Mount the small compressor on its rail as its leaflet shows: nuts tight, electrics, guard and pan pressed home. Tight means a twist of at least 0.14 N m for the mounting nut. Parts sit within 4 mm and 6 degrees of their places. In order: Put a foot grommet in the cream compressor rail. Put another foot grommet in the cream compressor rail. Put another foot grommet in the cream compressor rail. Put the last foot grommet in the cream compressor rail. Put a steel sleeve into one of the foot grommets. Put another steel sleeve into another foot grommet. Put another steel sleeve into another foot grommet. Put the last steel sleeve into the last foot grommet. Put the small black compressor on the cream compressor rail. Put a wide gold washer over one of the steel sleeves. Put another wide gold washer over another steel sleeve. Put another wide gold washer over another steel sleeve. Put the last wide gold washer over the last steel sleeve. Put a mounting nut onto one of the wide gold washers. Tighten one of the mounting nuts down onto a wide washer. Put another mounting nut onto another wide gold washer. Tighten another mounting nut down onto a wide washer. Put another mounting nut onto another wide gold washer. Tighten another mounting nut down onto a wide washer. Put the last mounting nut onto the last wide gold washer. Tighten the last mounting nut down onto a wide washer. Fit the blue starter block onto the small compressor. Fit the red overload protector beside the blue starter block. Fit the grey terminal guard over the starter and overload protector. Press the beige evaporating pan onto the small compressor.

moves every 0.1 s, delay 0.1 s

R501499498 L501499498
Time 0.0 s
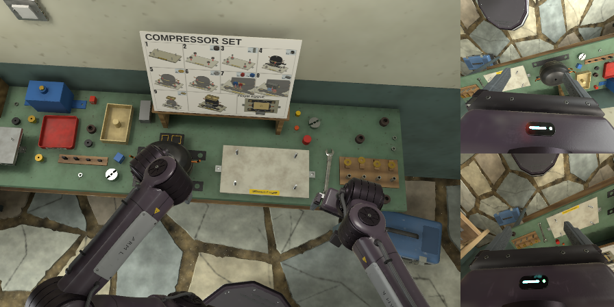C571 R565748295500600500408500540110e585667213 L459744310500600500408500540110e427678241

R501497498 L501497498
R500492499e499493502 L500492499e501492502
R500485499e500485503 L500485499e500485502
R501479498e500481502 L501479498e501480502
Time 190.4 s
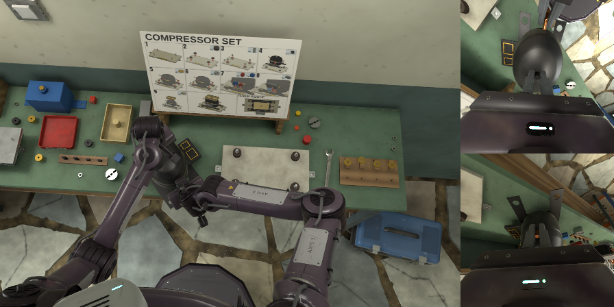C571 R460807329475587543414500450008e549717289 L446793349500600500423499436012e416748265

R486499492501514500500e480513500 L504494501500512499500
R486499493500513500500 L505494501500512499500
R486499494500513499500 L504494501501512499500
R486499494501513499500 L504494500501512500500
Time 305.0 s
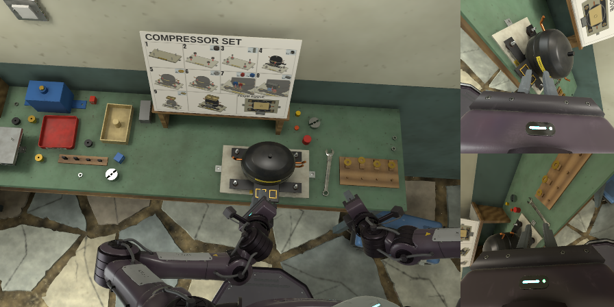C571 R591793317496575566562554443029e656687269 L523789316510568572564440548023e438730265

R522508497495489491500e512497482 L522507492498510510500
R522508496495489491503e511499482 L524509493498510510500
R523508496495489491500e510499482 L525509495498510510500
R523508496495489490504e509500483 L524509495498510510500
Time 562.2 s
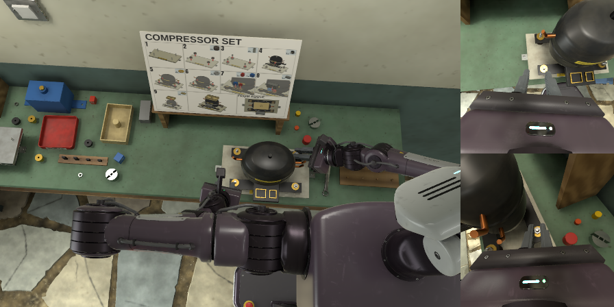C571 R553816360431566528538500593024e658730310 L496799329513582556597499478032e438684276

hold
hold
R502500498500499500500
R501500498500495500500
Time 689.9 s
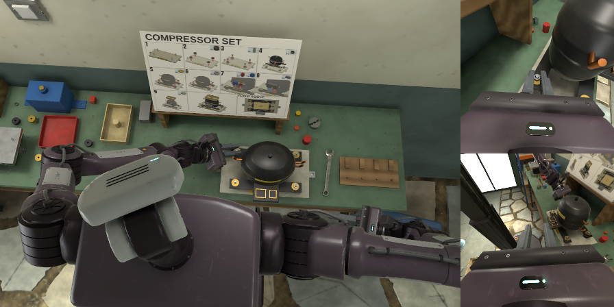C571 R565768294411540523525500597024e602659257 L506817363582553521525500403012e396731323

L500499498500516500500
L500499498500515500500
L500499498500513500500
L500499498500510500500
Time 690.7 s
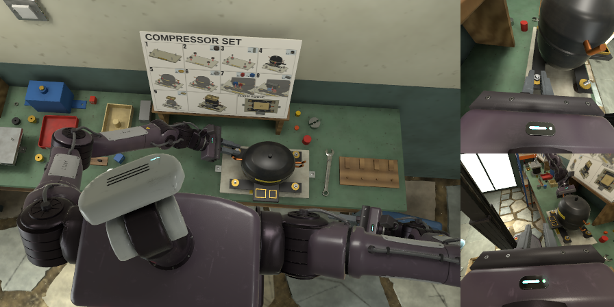C571 R565768294411540523525500597024e602659257 L507817362585553496496500400012e402726330

L500499499500499499509
L500499499500500500500
hold
hold
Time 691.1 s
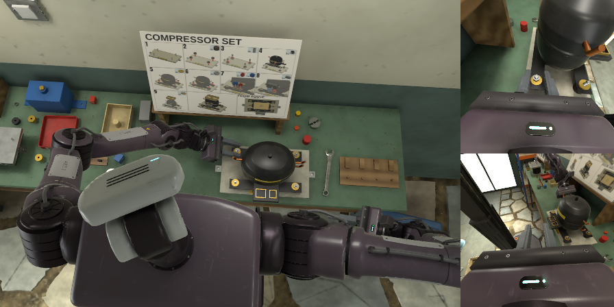C571 R565768294411540523525500597024e602659257 L507816362585553497496500400026e402726330

hold
L498499499500499500500
L498499499500495500500
L499499500500491500500
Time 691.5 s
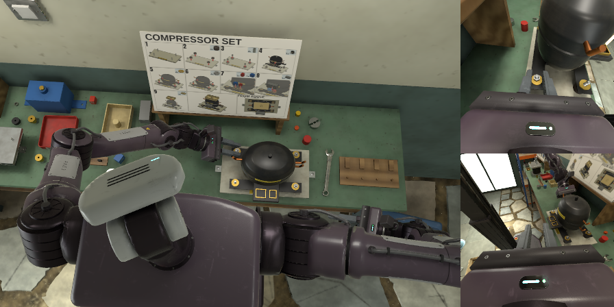C571 R565768294411540523525500597024e602659257 L507816363585553499500499400021e401727329

L499500499500487500500
L499499500500484500500
L499499500500484500500
L499499500501484499500
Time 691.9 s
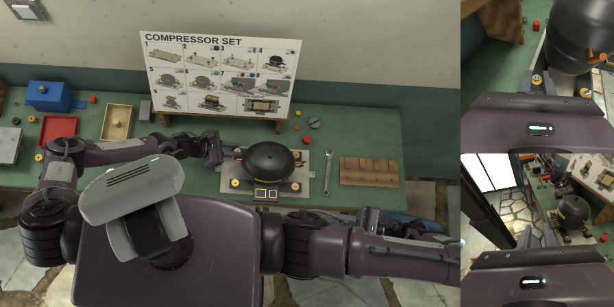C571 R565768294411540523525500597024e602659257 L507816363583553518522499402021e396731324

L499499500501483500500
L499499501500483500500
L499499500500484500500
L499499500500484500500
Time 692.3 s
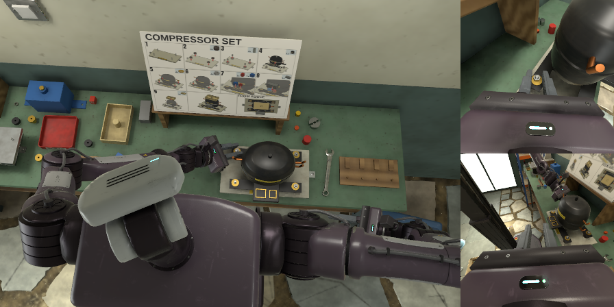C571 R565768294411540523525500597024e602659257 L506816363575553538546499411021e395736317

L499499500500484499500
L498499500501484500500
L498499499501486500500
L499500499500489500500
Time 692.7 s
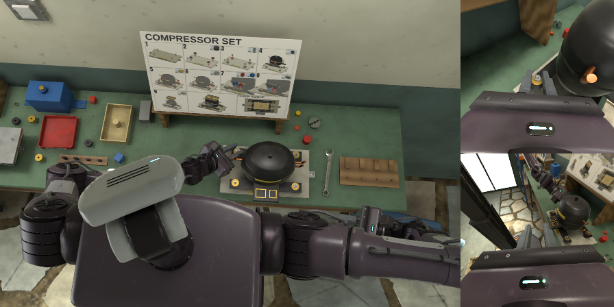C571 R565768294411540523525500597024e602659257 L506816364565553555565500424021e397740311

L499500499500493500500
hold
hold
L499499499500501500479
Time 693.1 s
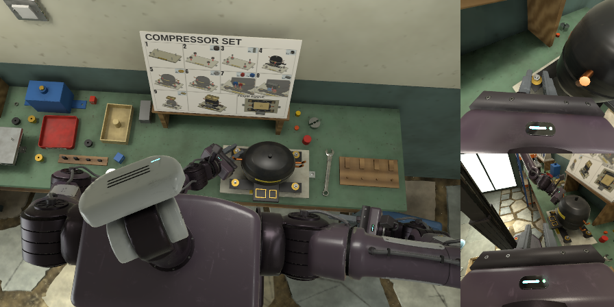C571 R565768294411540523525500597024e602659257 L506816364561553559570500428021e398742310

hold
hold
hold
hold
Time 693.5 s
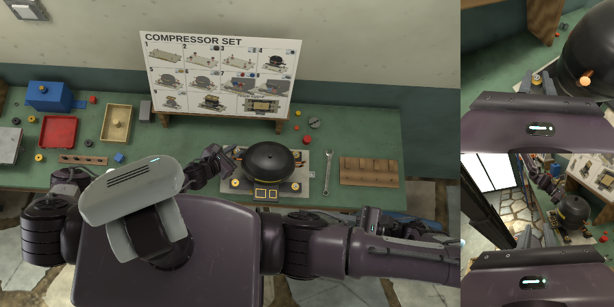C571 R565768294411540523525500597024e602659257 L506816364561553558569500428020e398742310

hold
hold
L500499499500504500500
L500499499500509500500
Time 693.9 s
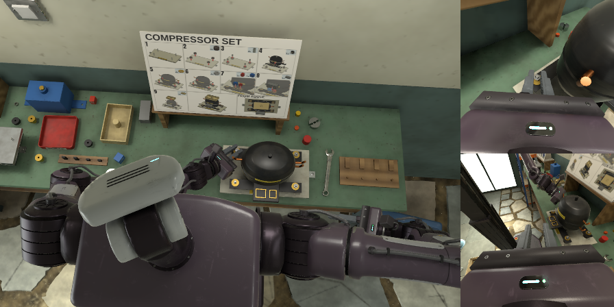C571 R565768294411540523525500597024e602659257 L506816364563553557568500426012e398741311

L500499498500513499500
L500499498500516499500
L500500498500516500500
L500500498500516500500
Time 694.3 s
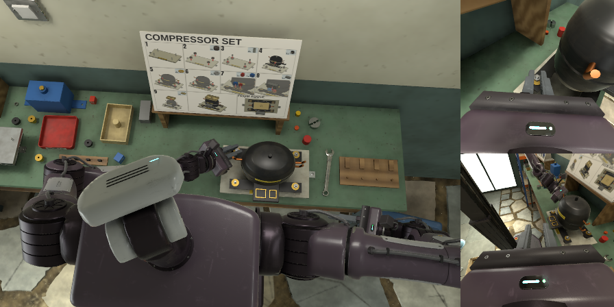C571 R565768294411540523525500597024e602659257 L506816363573553543551499414012e395738315

L500499498500516500500
L500499498501516500500
L500499498501516500500
L500499498500516500500
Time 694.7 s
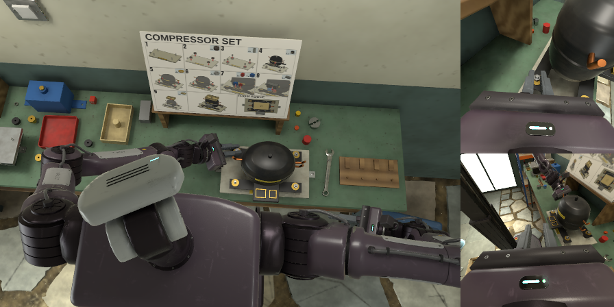C571 R565768294411540523525500597024e602659257 L507816363582553521525499403012e396731323

L500500498500516500500
L500500498501515500500
L500500498501513500500
L499500498500510500500
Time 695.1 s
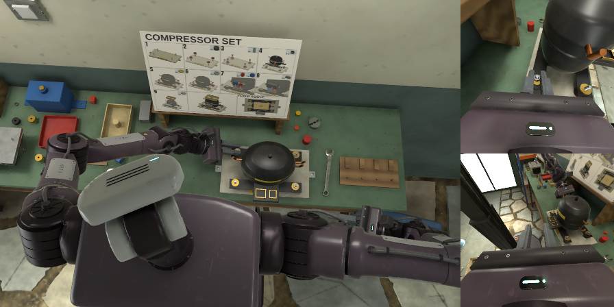C571 R565768294411540523525500597024e602659257 L507816363585553501502499400012e400727329

L499500499500506500500
hold
hold
L499499499500499500515
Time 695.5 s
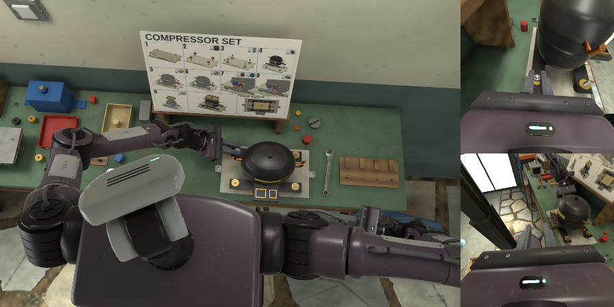C571 R565768294411540523525500597024e602659257 L507816362585553497496499400012e402726330

L499499499500500500509
hold
hold
hold
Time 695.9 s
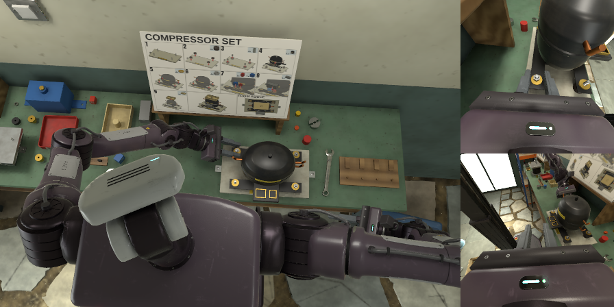C571 R565768294411540523525500597024e602659257 L507816362585553496496499400026e402726330

hold
L499499500500499500500
L500499500500495500500
L500499499500491500500
L499500499501487500500
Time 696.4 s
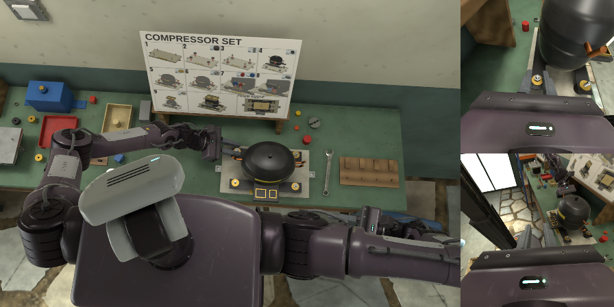C571 R565768294411540523525500597024e602659257 L507816363585553501501499400021e400728328

L498499500501484500500
L499499499500484500500
L499499500500484499500
L499499500500483499500
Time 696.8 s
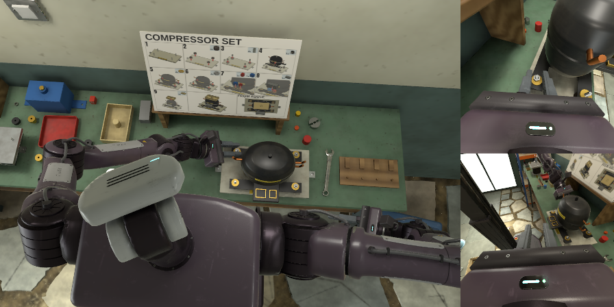C571 R565768294411540523525500597024e602659257 L507816363582553521524500403021e395732322

L499499501500483500500
L499499500500484500500
L499499501501484500500
L499499500501484500500
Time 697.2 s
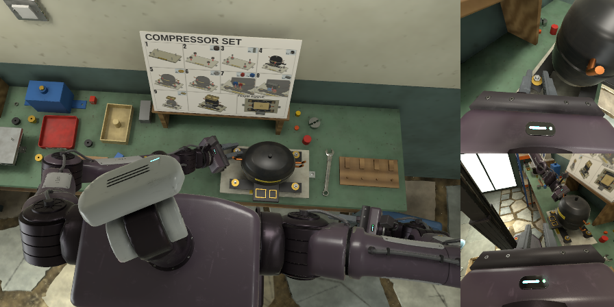C571 R565768294411540523525500597024e602659257 L507816363574553541548499412021e395737316

L498499500500484500500
L498499499500486500500
L498500499500489500500
L499500499500493500500
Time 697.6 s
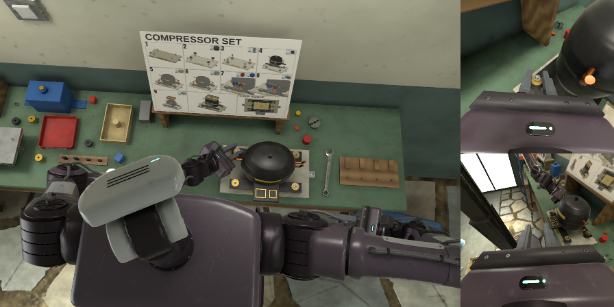C571 R565768294411540523525500597024e602659257 L506816363563553556567499425021e398741310

hold
hold
L498499500500500500479
hold
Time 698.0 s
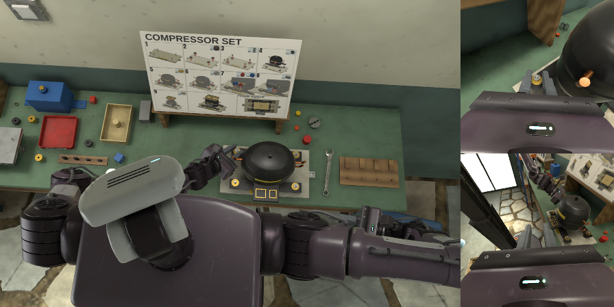C571 R565768294411540523525500597024e602659257 L506816364561553559570500428021e398742310

L499499499
hold
hold
hold
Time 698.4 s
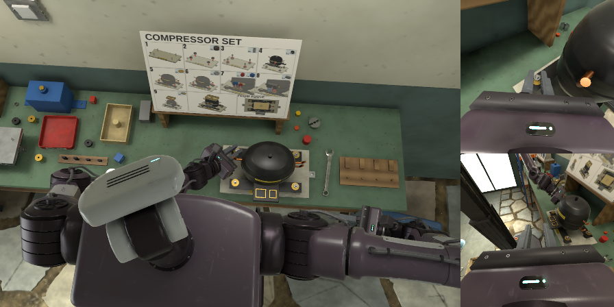C571 R565768294411540523525500597024e602659257 L506816364561553559570499428013e398742310

L499499499500501499500
L500499499501505499500
L500499499501509500500
L500499499500513500500
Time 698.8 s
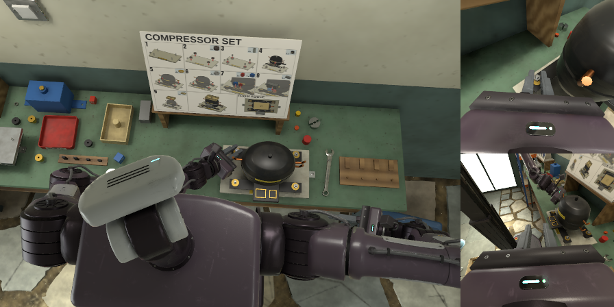C571 R565768294411540523525500597024e602659257 L506816364564553556566499425012e397740311

L500499498500516500500
L500499498500516500500
L500499498500516500500
L500499498500516500500
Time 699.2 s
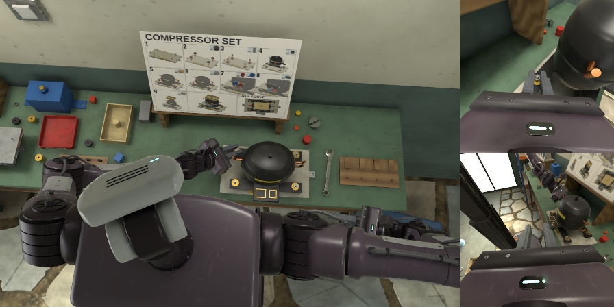C571 R565768294411540523525500597024e602659257 L506816363576553539546499411012e395735318

L500499498500516500500
L500499498500516500500
L500499498501516500500
L500499498501516500500
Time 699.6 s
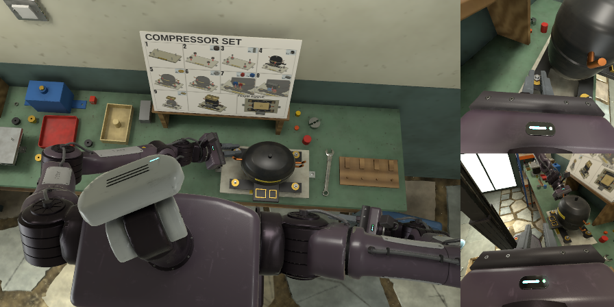C571 R565768294411540523525500597024e602659257 L507816363583553518522499402012e396730324

L500499498500515500500
L500499498500513500500
L500499498500510500500
L500499499500506500500
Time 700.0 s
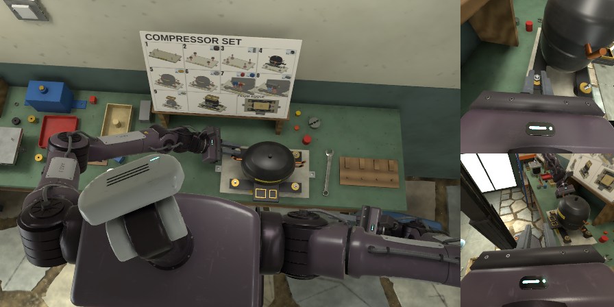C571 R565768294411540523525500597024e602659257 L507816363585553499500499400012e401727329

hold
hold
L500499499500499499514
L500499499500500499509
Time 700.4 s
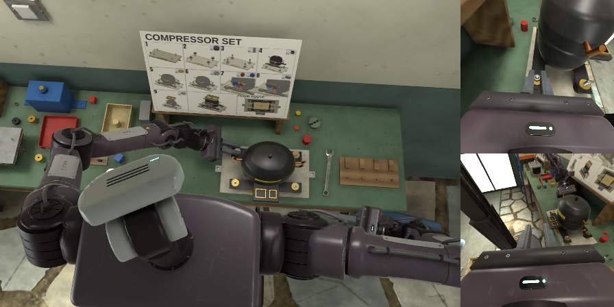C571 R565768294411540523525500597024e602659257 L507816362585553497496499400012e402727330

L500499499500500500500
hold
L499500499500499500500
L498500500500495500500
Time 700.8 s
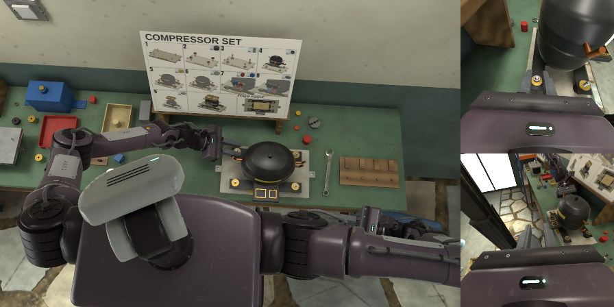C571 R565768294411540523525500597024e602659257 L507816362585553497497499400021e402727330

L498499500500491500500
L498499499501487500500
L499499500501485500500
L499499499500484499500
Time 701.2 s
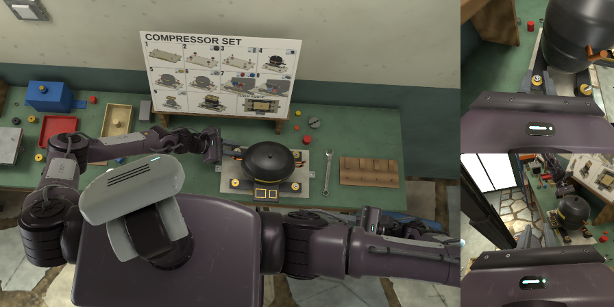C571 R565768294411540523525500597024e602659257 L507816362584553510512500401021e397730325

L499499500500483499500
L499500500500483500500
L499499500500484500500
L498499500500484500500
